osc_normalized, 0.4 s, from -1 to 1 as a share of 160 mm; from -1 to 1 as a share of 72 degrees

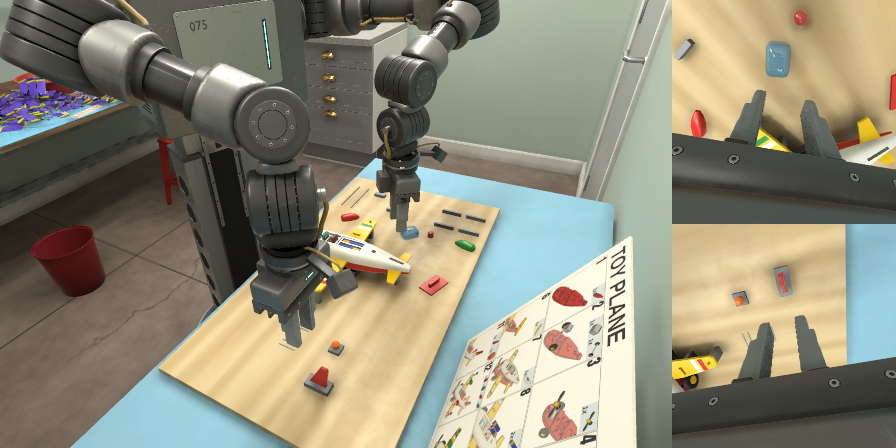R 631 -199 920, 0 0 -100, 39 -92 0, 24. L 476 145 868, 0 0 -100, 87 -49 0, 38. Camera 986 -390 1364, -67 49 -56, 62 79 -4

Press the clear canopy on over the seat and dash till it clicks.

[0.000, 0.000, 0.000, 0.000, 0.000, 0.000, 0.57, 0.022, 0.150, -0.057, 0.004, -0.004, 0.087, 0.31]
